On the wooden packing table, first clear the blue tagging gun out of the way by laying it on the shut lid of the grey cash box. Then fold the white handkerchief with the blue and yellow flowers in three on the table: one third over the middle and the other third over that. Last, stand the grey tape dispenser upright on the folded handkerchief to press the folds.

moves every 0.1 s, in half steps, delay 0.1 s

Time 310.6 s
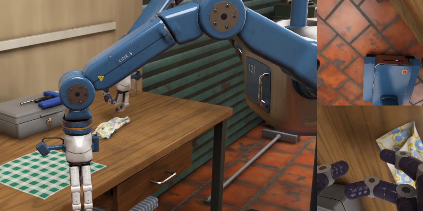C517 R463627666471591531562542434018t500465640i512520647m488481612e535520681 L461625491500600500478500597126t500575645i512426647m488426647e536528508

R521494482498468496500
R521494484497468499500
R521496484497468499500
R521500484499468498500
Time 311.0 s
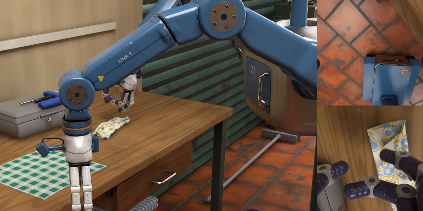C517 R465626661466591523575541448018t500465640i512520647m488481612e539521686 L461625491500600500478500597126t500575645i512426647m488426647e536528508

R519502483499468498500
R520504485499468498500
R520506485500468500500
R521506488500470500500
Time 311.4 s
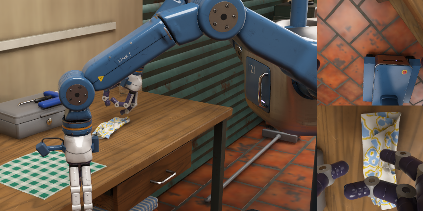C517 R467627655462591514586540468018t500465640i512520647m488481612e542526692 L461625491500600500478500597126t500575645i512426647m488426647e536528508

R520504491501474497500
R515502495501480497500
R514500498500486500500
R512500503
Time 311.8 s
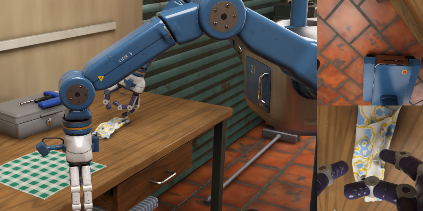C517 R469628651460592507590540486018t500465640i512520647m488481612e544530696 L461625491500600500478500597126t500575645i512426647m488426647e536528509

R510500509500498500500
hold
hold
hold
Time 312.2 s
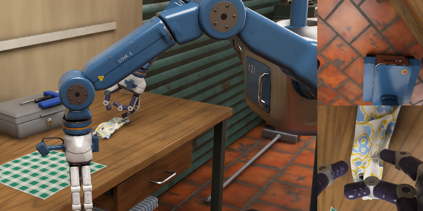C517 R469629651460591507590540487018t500465640i512520647m488481612e544530696 L461625491500600500478500597126t500575645i512426647m488426647e536528509

hold
R513506501501498506500
R514516492501496513500
R512520488502496514500
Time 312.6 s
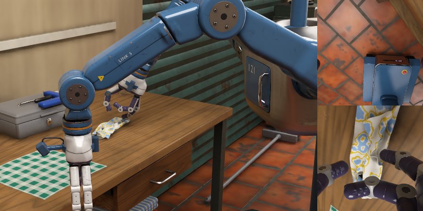C517 R469630649456589507589545488018t500465640i512520647m488481612e542530695 L461625491500600500478500597126t500575645i512426647m488426647e536528509

R508516488502496514500
R499510494501498513500
R495504502500500509500
R492500508
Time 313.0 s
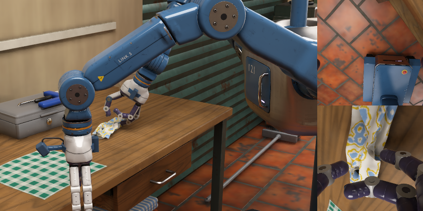C517 R468633646448585507585552490018t500465640i512520647m488481612e538527690 L461625491500600500478500597126t500575645i512426647m488426647e536528509

R490498511
R490496511
R491494510
R491494509
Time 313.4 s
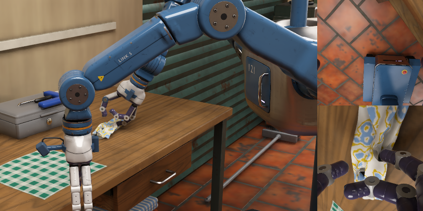C517 R464633646447585507584553490018t500465640i512520647m488481612e535525686 L461625491500600500478500597126t500575645i512426647m488426647e536528509

R491496510
R495496509
hold
hold
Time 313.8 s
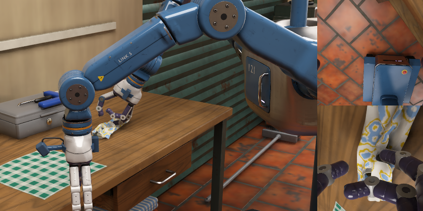C517 R462633646447585506584553490018t500465640i512520647m488481612e534523684 L461625491500600500478500597126t500575645i512426647m488426647e536528509

hold
R503498501
R499498494
R493496490
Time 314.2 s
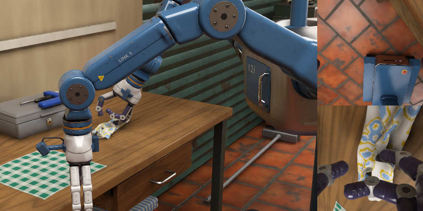C517 R462633645447585506584553490018t500465640i512520647m488481612e533523682 L461625491500600500478500597126t500575645i512426647m488426647e536528509

R490496493499502498500
R490496498498504496500
R489494500498508496500
R487494506500510496500
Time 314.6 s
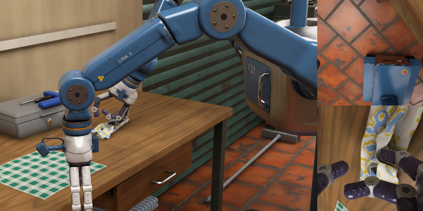C517 R459633643449586507585552488018t500465640i512520647m488481612e530518673 L461625491500600500478500597126t500575645i512426647m488426647e536528509

R487496510499510494500
R488498512499510492500
R489498514498510490500
R490498513498510490500
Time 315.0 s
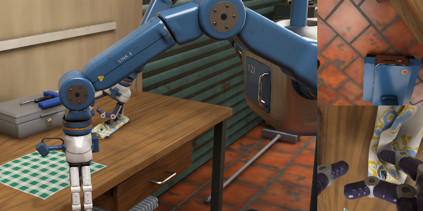C517 R455632644454588510586547481018t500465640i512520647m488481612e527516667 L461625491500600500478500597126t500575645i512426647m488426647e536528509

R490498513498510490500
R490500513500510489500
R490502513498510490500
R490502513497508488500
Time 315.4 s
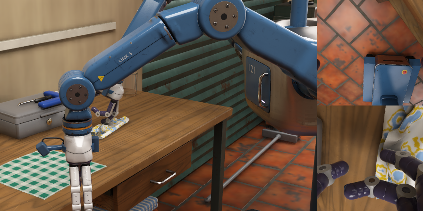C517 R451632646462592512588540474018t500465640i512520647m488481612e525515663 L461625491500600500478500597126t500575645i512426647m488426647e536528509

R494504511497506488500
R500502509
hold
hold
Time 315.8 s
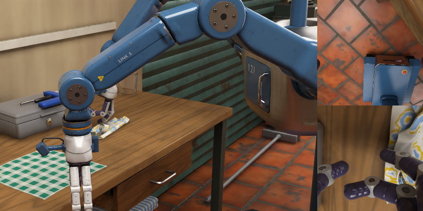C517 R448633647468594511589534470018t500465640i512520647m488481612e523517661 L461625491500600500478500597126t500575645i512426647m488426647e536528509

hold
R511484506t500484505m500539535
R513468505
R521464497t500487503m500534524
R530468489501500502500t500493501
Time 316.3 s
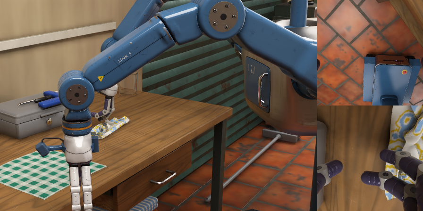C517 R449629647468594511589534470042t500453645i512520647m488505641e525515662 L461625491500600500478500597126t500575645i512426647m488426647e536528509

R539476480502500504500t500495500
R545486473502502504500t500500499
R545498469502502504500t500511499
R543506468502500505500t500515500
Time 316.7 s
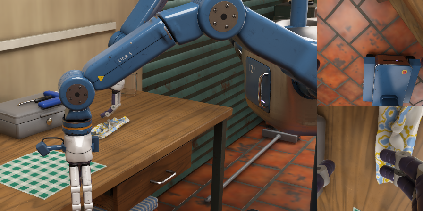C517 R455624642465593512588536470057t500446645i512520647m488520646e530510660 L461625491500600500478500597126t500575645i512426647m488426647e536528509

R539512470503500507500t500514500
R536514473503500507500t500512500
R532514477501500506500t500512500
R526512484500500504500t500512500
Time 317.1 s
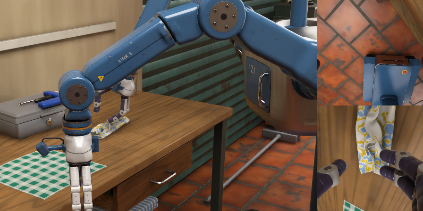C517 R462626635461591514586542471040t500463645i512520647m488520646e531505649 L461625491500600500478500597126t500575645i512426647m488426647e536528509

R517508495t500512500
Rt500502499i500497499m500497499
Rt500507497i500492497m500492497
R506502504t500502500i500499500m500499500
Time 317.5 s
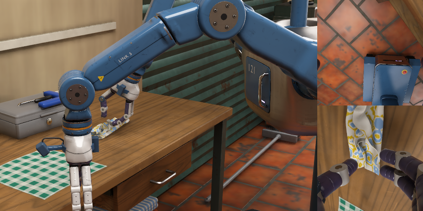C517 R464627632459590514585544472027t500476645i512520647m488519646e530505644 L461625491500600500478500597126t500575645i512426647m488426647e536528509

Rt500508499i500497499m500497499
Rt500511497i500494498m500494498
Rt500500501i500504501m500504501
R505502502m500506502
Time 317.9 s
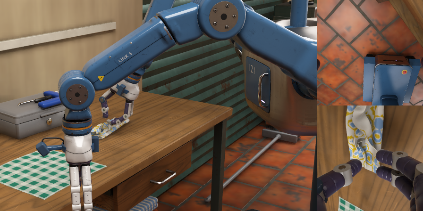C517 R464627632459590514585543471011t500485643i512513644m488513644e530505644 L461625491500600500478500597126t500575645i512426647m488426647e536528509

hold
hold
hold
R507516512503500507500
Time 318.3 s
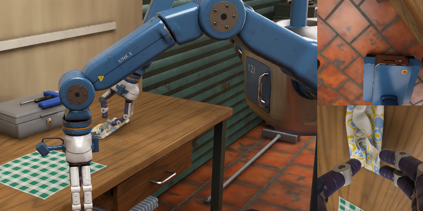C517 R464627632459590514585543471023t500480645i512520646m488519646e530505644 L461625491500600500478500597126t500575645i512426647m488426647e536528509

R506528519505500515500
R503530521505500517500
R498522516505500515500
R493514510502500510500
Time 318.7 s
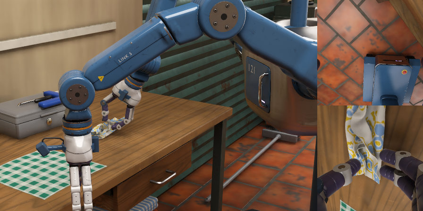C517 R463632635450585517581553473023t500479645i512520647m488520646e526509646 L461625491500600500478500597126t500575645i512426647m488426647e536528508

R488506507502500505500
R485500506
R487498506
R486496504
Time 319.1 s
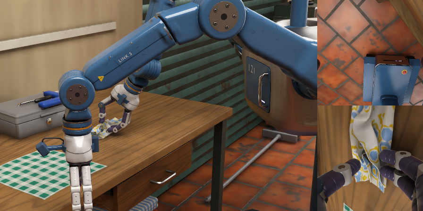C517 R460633636447583518579556474023t500479645i512520647m488520646e524511646 L461625491500600500478500597126t500575645i512426647m488426647e536528508

R486496502499500498500
R486496504498502496500
R486494504499502494500
R486494504499500494500
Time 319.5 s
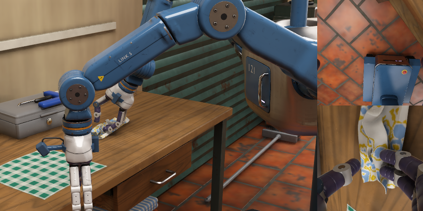C517 R457633636448584517580554473023t500479645i512520647m488520646e523511646 L461625491500600500478500597126t500575645i512426647m488426647e536528508

R487494506499500492500
R490496507498500490500
R488496507496500491500
R490498507496500491500
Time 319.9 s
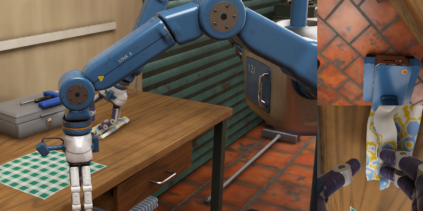C517 R453632637454587516583549473023t500479645i512520647m488520646e523511647 L461625491500600500478500597126t500575645i512426647m488426647e536528508

R491500509497500488500
R492500508497500488500
R492502508495500489500
R492502508496502491500
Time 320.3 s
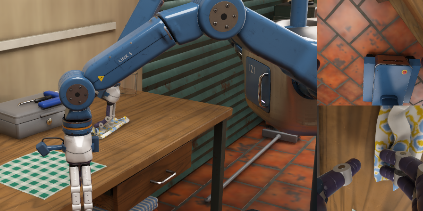C517 R449631638462592513587540471023t500479645i512520647m488520646e522513649 L461625491500600500478500597126t500575645i512426647m488426647e536528508

R491504510498502490500
R491504510498500490500
R494504507498500490500
R501500506498500495500
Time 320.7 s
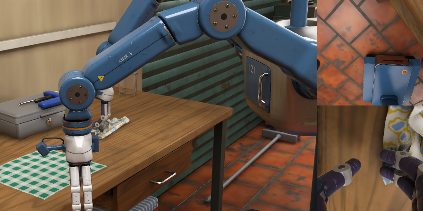C517 R445632639469595511590532470023t500479645i512520647m488520646e520516649 L461625491500600500478500597126t500575645i512426647m488426647e536528509

hold
R507498506
hold
R506496504t500494500i500505500m500505500
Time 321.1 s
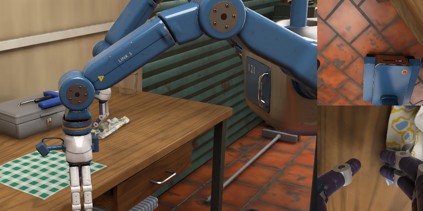C517 R445632639471595509590530470023t500479645i512520647m488520646e519516649 L461625491500600500478500597126t500575645i512426647m488426647e536528508

R504482505
R509466505501500502500
R528462503502500505500m500502500
R550468500505502511500
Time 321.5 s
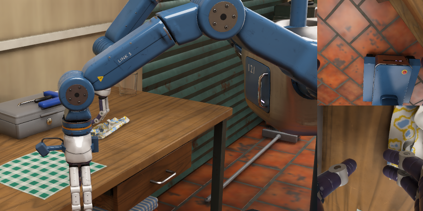C517 R446627639469595510590532470034t500474645i512524647m488524646e523513651 L461625491500600500478500597126t500575645i512426647m488426647e536528509

R562482497506502515500
R565496493506500515500
R562510492506500515500
R557518495506500513500
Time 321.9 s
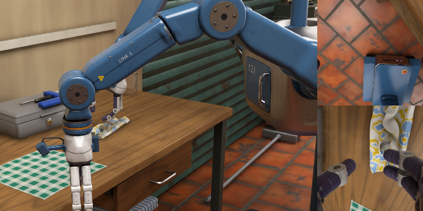C517 R458625636459590514585544472034t500474645i512525647m488525646e530506651 L461625491500600500478500597126t500575645i512426647m488426647e536528508

R544518496503500512500
R534514498502500510500
R520510500
R510504502
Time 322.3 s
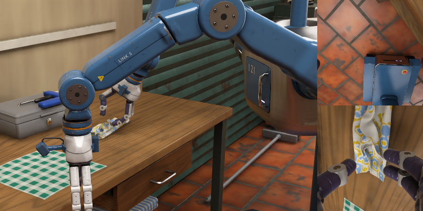C517 R464628635452587516582550473034t500474645i512525647m488525646e530506649 L461625491500600500478500597126t500575645i512426647m488426647e536528509

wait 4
R506500504
hold
hold
R502514510502502505500
